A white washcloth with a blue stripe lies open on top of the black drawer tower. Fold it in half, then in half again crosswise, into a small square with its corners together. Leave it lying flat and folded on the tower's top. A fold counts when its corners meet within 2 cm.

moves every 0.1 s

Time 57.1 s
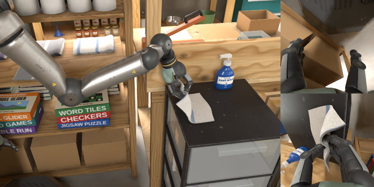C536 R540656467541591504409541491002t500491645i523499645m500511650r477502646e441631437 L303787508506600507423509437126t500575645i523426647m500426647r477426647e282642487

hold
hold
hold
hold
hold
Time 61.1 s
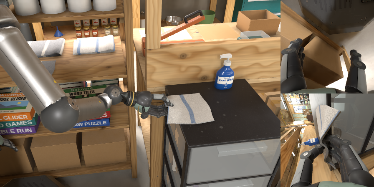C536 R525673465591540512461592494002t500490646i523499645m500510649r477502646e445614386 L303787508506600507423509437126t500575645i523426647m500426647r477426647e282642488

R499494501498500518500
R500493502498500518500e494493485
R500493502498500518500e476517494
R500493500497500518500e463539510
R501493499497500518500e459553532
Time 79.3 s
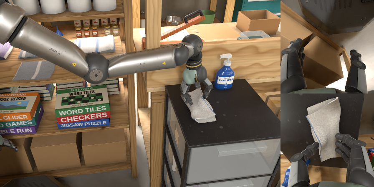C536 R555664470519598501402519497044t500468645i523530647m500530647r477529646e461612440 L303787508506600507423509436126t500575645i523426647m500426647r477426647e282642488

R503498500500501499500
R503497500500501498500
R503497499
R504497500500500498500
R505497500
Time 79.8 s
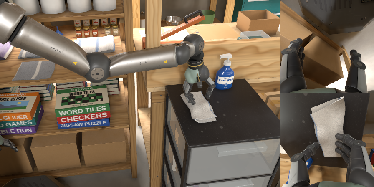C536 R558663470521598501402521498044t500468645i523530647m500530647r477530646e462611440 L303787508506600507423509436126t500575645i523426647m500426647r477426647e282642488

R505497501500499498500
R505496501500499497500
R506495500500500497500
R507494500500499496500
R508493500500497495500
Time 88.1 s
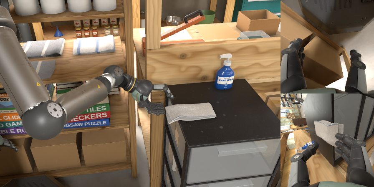C536 R520663459582556508444583494044t500468645i523530647m500530647r477530647e442608375 L303787508506600507423509436126t500575645i523426647m500426647r477426647e282642488

R489515496502500485500e504510514
R490521497502500482500e485534521
R493526498502500481500
R497529499502501480500
R504523501501500482500
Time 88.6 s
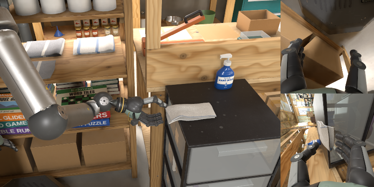C536 R517674457596527509473596497044t500468645i523530647m500530647r477530647e436621386 L303787508506600507423509437126t500575645i523426647m500426647r477426647e282642488

R514511504501500487500
R521501504501500492500
R521497503
R515496501
R507496500
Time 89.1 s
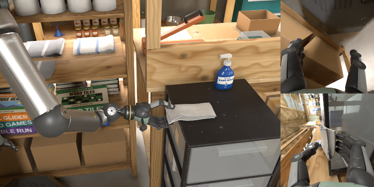C536 R527676459599514510486599498044t500468645i523530647m500530647r477530647e436626394 L303787508506600507423509436126t500575645i523426647m500426647r477426647e282642488

hold
hold
Rt500504500i500496500m500496500r500496500
R499498500t500505500i500495500m500495500r500495500
Rt500505500i500495500m500495500r500495500
Rt500505500i500495500m500495500r500495500
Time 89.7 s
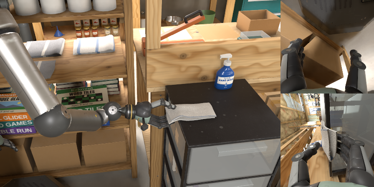C536 R527676459598514510486599498037t500472645i523526647m500526647r477526647e436626393 L303787508506600507423509436126t500575645i523426647m500426647r477426647e282642488

Rt500505500i500495500m500495500r500495500
Rt500505500i500495500m500495500r500495500
Rt500505500i500495500m500495500r500495500
Rt500505500i500495500m500495500r500495500
Rt500505500i500495500m500495500r500495500
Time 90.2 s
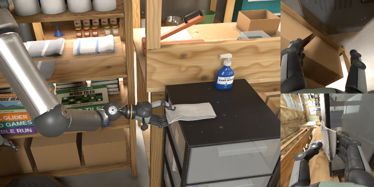C536 R527676459598514510486599498023t500478645i523519647m500519647r477519647e436626393 L303787508506600507423509437126t500575645i523426647m500426647r477426647e282642488

Rt500505500i500495500m500495500r500495500
Rt500505500i500495500m500495500r500494500
Rt500505500i500495500m500495500r500494500
Rt500505500i500495500m500495500r500494500
Rt500505500i500495500m500495500r500494500
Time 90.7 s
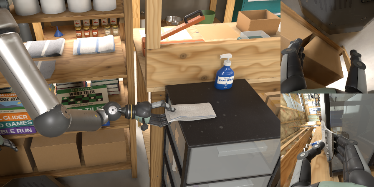C536 R527676459598514510486599498011t500484645i523513647m500513647r477512647e436626393 L303787508506600507423509437126t500575645i523426647m500426647r477426647e282642488

Rt500505500i500495500m500494500r500494500
Rt500506500i500494500m500494500r500494500
Rt500507499i500494499m500493499r500494499
Rt500503499i500494500m500492499r500494500
Ri500494499m500496498
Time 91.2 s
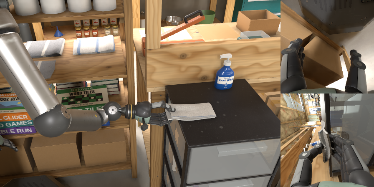C536 R527676459599514510486599498006t500486647i523505647m500509648r477504647e436626393 L303787508506600507423509437126t500575645i523426647m500426647r477426647e282642488

Rt500505498i500497500m500496498r500499500
Rt500510496i500498498m500494497r500498498
Rt500514495i500497498m500492497r500497498
Rt500516493i500496497m500490496r500495497
Rt500515494i500496498
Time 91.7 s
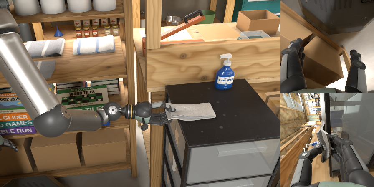C536 R527676459599514510486599498005t500486646i523503646m500509648r477502646e436626393 L303787508506600507423509437126t500575645i523426647m500426647r477426647e282642488

hold
hold
R499498500
hold
R499497500
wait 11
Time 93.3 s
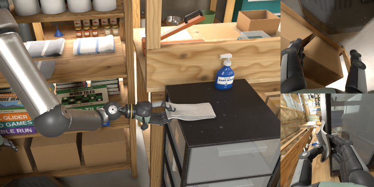C536 R527675459598514510486599498005t500487646i523503646m500509648r477501646e436626393 L303787508506600507423509437126t500575645i523426647m500426647r477426647e282642488

R499494500500500507500
R500490500500500514500
R500487500499500517500
R499487500498500518500
R500487501498500518500
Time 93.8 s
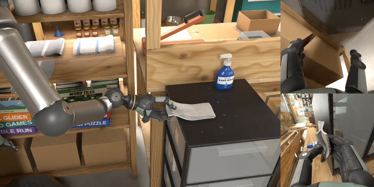C536 R527672459594534510466594497005t500487646i523503646m500510648r477501646e442615384 L303787508506600507423509437126t500575645i523426647m500426647r477426647e282642488

R500486502498500518500
R501484502498500518500m500489496e494491484
R502483502499500517500e475517494
R503483500499500516500e463541513
R504483499498500516500e461555538
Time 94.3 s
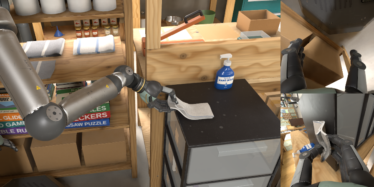C536 R528665460578562508439579495005t500488646i523503646m500511649r477501646e436617380 L303787508506600507423509436126t500575645i523426647m500426647r477426647e282642488

R507482499498500517500e469558567
R510482500498500518500e485548592
R513483502498500518500e505528604
R518484504498499518500
R522487504498499517500
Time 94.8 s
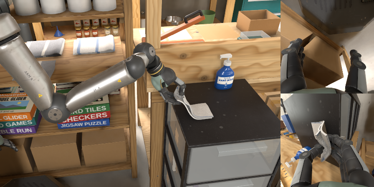C536 R534656459556583505417556493005t500489646i523503646m500511649r477501646e432636425 L303787508506600507423509437126t500575645i523426647m500426647r477426647e282642488

R526490504498499516500
R520493502498500512500
R508495500
hold
hold
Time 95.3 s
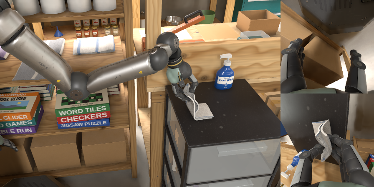C536 R543653460537593504408537491005t500489645i523503646m500511649r477501646e445628439 L303787508506600507423509436126t500575645i523426647m500426647r477426647e282642488

hold
hold
R503506499500500502500
R506511498500500503500
R510511498500500503500
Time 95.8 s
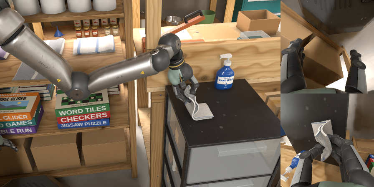C536 R544656460535594503407535491005t500489645i523503646m500511649r477501646e446627437 L303787508506600507423509436126t500575645i523426647m500426647r477426647e282642488

R514509498500500502500
R514509498500500502500
R512510498500500502500
R509510499
R505510498500500501500
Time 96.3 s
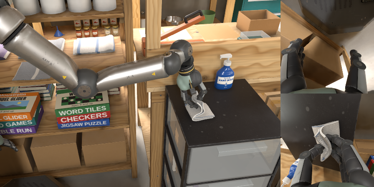C536 R551662460531595503406532491005t500489645i523503646m500511649r477501646e453622433 L303787508506600507423509437126t500575645i523426647m500426647r477426647e282642488

R501506498
hold
hold
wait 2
R500498500t500509496i500499499m500491496r500499499
R501498501t500497499i500510501m500502498r500511501
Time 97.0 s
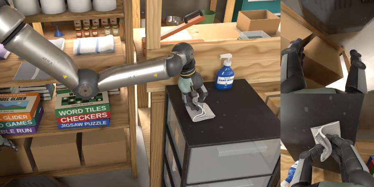C536 R553664459531595503405531491005t500489645i523504646m500512649r477502646e454621432 L303787508506600507423509436126t500575645i523426647m500426647r477426647e282642488

R502497501500499499500t500484500i500522501m500514498r500522501
R502497500t500479500i500519500m500517498r500525500
R502497500500499499500t500480500i500519500m500517499r500520500
R503497500500499499500t500489500i500511500m500509500
R503497500500499499500i500506500m500504500
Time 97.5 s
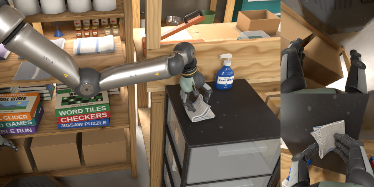C536 R555663460532595504406532490042t500469645i523528647m500529647r477528647e455620431 L303787508506600507423509436126t500575645i523426647m500426647r477426647e282642488

R504496500500499499500
R504496501500499498500
R504496501500499498500
R504497501500499499500
R506496501501498499500
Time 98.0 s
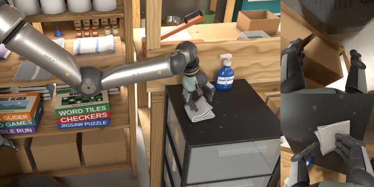C536 R557662460534594504407534488044t500468645i523530647m500530647r477530647e457618430 L303787508506600507423509436126t500575645i523426647m500426647r477426647e282642488

R507494501501498498500
R507493501500499497500
R507491502500499496500
R507488502501499496500
R505482500501499496500
